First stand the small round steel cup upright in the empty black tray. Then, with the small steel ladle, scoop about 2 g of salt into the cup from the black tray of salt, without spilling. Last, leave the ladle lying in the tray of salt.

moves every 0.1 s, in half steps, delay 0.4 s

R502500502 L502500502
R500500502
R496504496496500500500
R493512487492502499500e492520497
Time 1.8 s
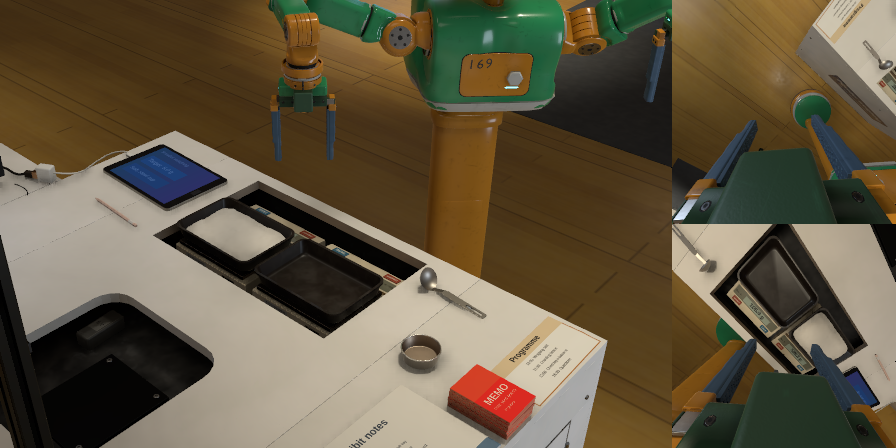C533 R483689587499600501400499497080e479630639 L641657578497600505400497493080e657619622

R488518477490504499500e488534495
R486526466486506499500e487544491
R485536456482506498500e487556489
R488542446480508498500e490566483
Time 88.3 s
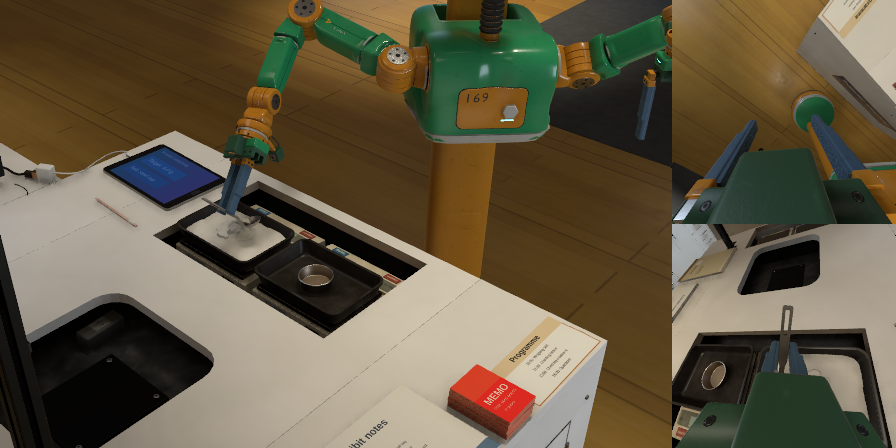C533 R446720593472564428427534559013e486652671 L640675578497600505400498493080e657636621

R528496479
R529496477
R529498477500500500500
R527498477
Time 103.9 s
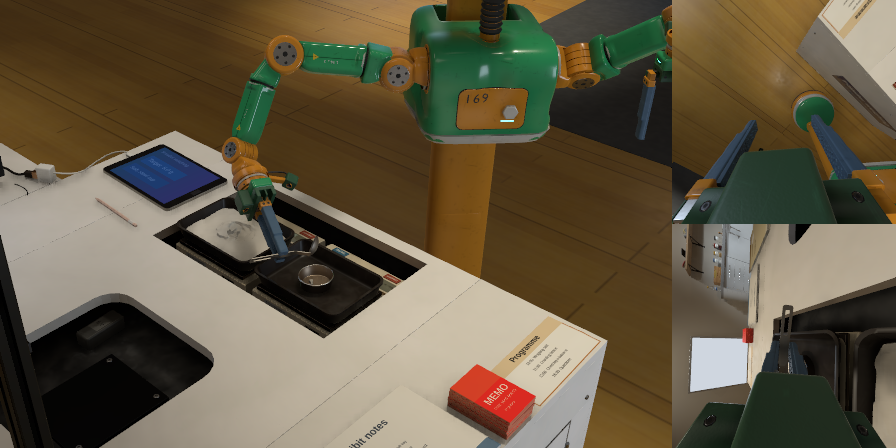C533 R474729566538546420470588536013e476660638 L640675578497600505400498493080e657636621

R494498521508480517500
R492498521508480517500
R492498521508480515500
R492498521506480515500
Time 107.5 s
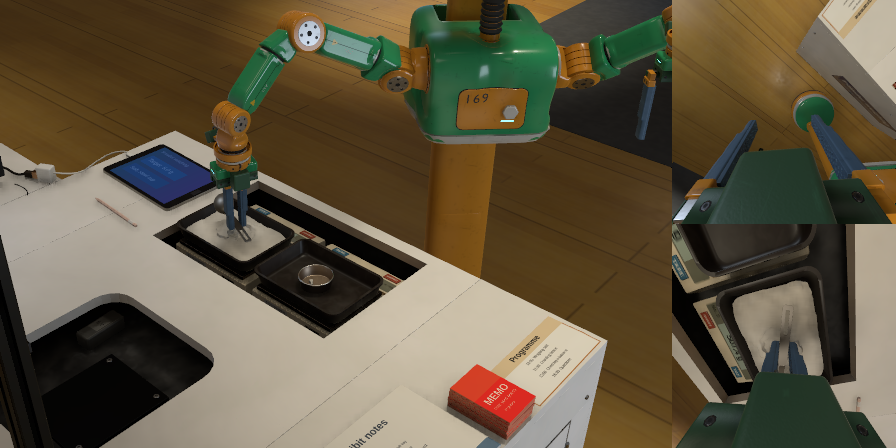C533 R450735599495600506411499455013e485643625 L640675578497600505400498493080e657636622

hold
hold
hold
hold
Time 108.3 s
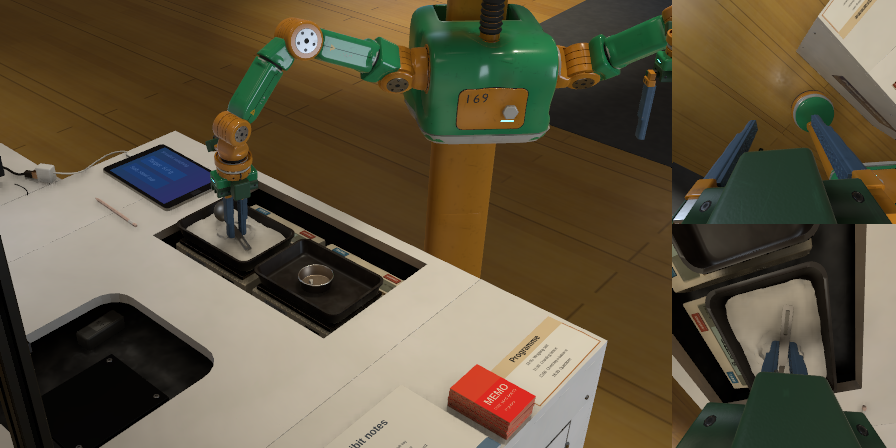C533 R449739599495600507411499455013e484646624 L640675578497600505400498493080e657636622

hold
hold
hold
hold
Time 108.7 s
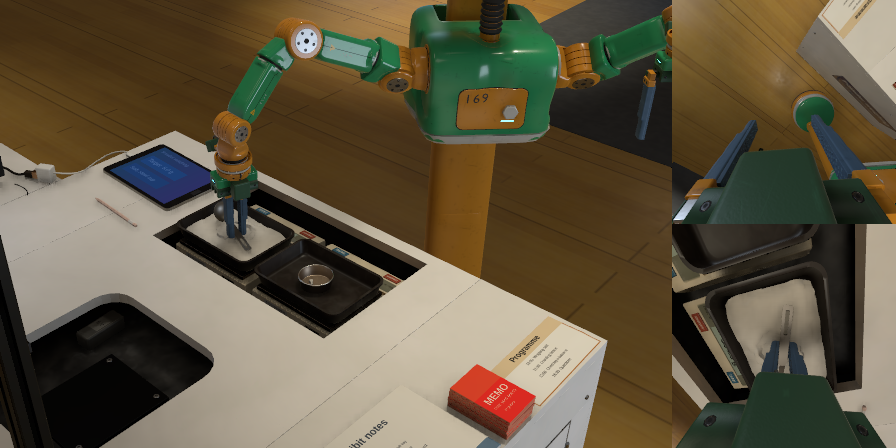C533 R449739599495600507411499455013e484646624 L640675578497600505400498493080e657636622

R502494502
R502486502
R500478502
R498468504500500500510
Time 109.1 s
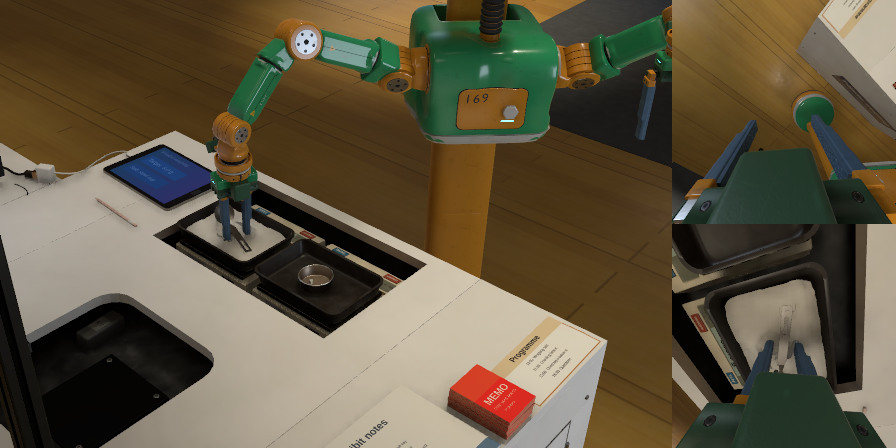C533 R449740599495600507411499455030e484646624 L640675578497600505400498493080e657636622

R500460502
R504454502500500500520
R508450503
R510450501500500500510
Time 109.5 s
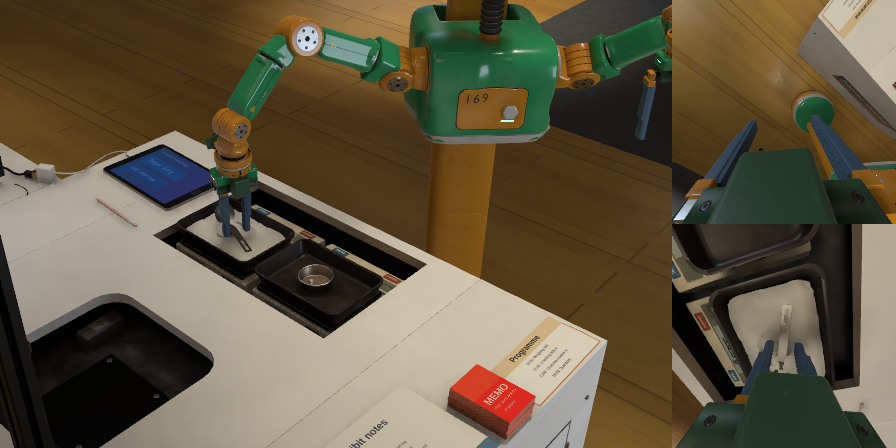C533 R449737599495600507411499455030e484644624 L640675578497600505400498493080e657636622

R512450501
R514448501502500500510
R520448502e516474518
R524450503500500500510e511478529
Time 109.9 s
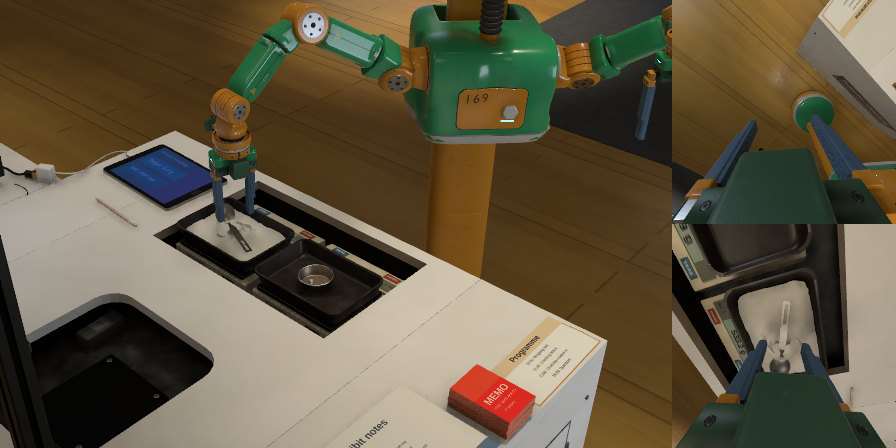C533 R449727600495600506411499455050e487638626 L640675578497600505400498493080e657636621

R522456502e507482527
R520464502e504488521
R514476501e500496514
R508486503e499500508
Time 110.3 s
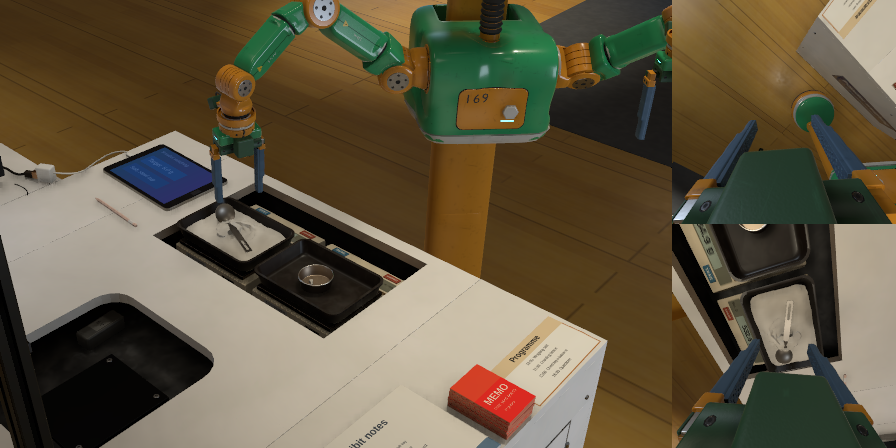C533 R453715599495600507411498455070e491632629 L640675578497600505400498493080e657636621

R506492503
hold
hold
hold
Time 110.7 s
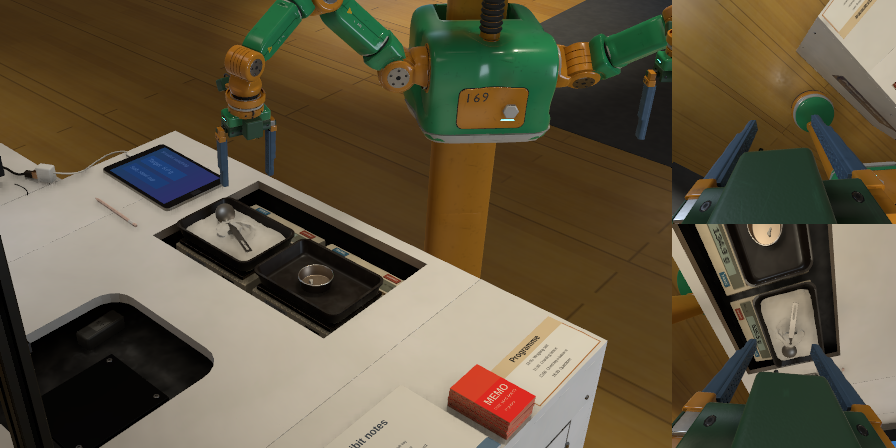C533 R456707600494600506411498455080e493629635 L641675578497600505400498493080e657636621

hold
hold
hold
hold
hold
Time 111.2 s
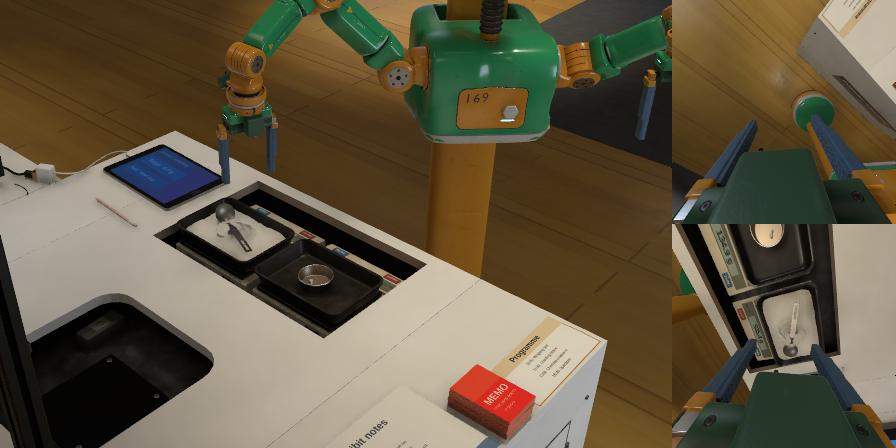C533 R457706600495600507411498455080e493628635 L640675578497600505400498493080e657636621

hold
hold
hold
hold
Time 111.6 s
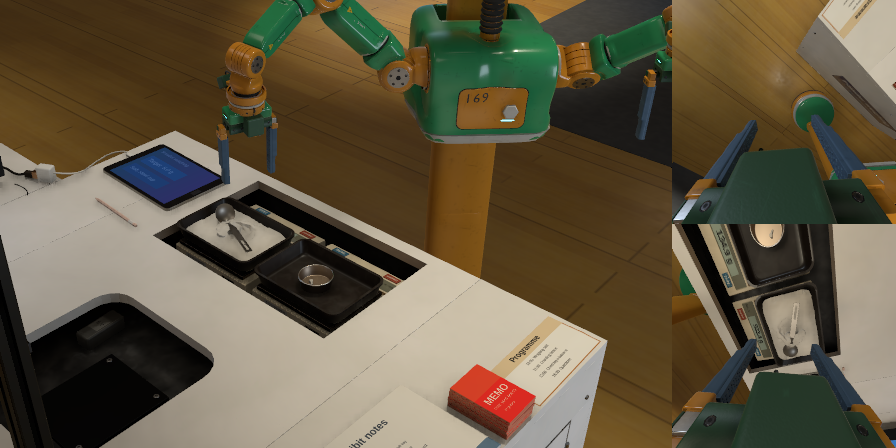C533 R457706600495600507411498455080e493628635 L640675578497600505400498493080e657636622

hold
hold
hold
hold
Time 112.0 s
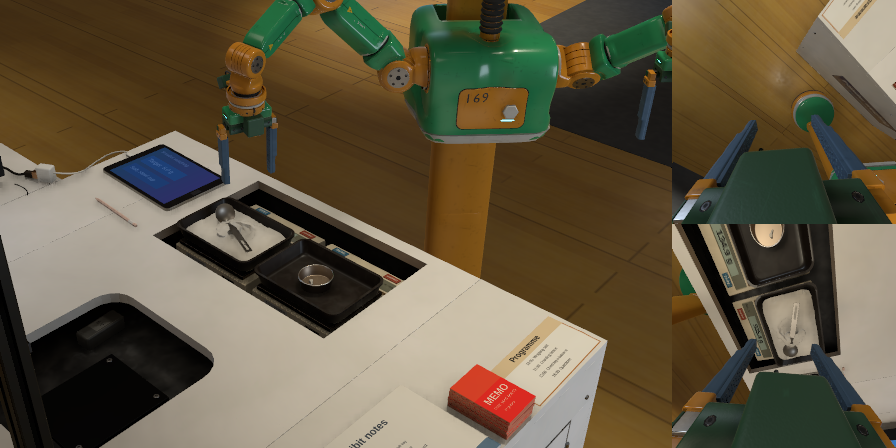C533 R457706600495600507411498455080e493628635 L640675578497600505400498493080e657636622

hold
hold
hold
hold
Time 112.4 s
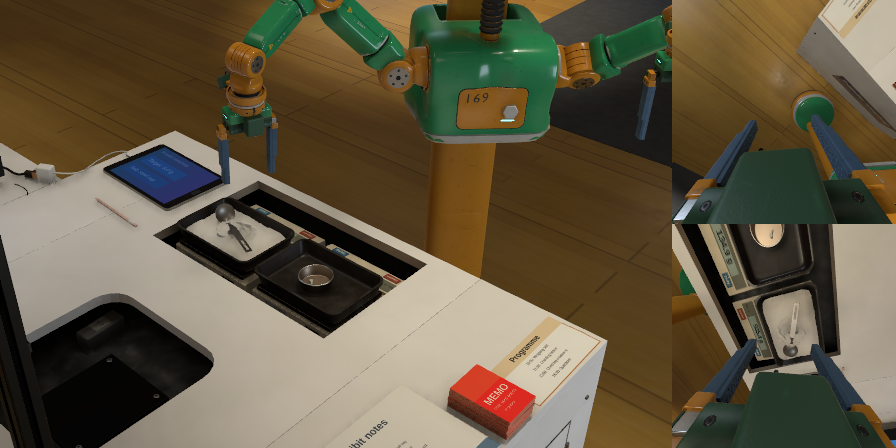C533 R457706600495600507411498455080e493628635 L640675578497600505400498493080e657636622

hold
hold
hold
hold
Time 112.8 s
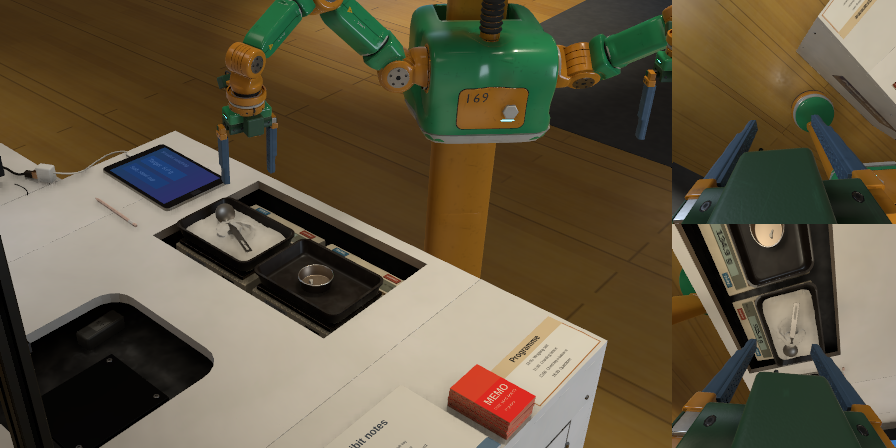C533 R457706600495600507411498455080e493628635 L640675578497600505400498493080e657636622

done
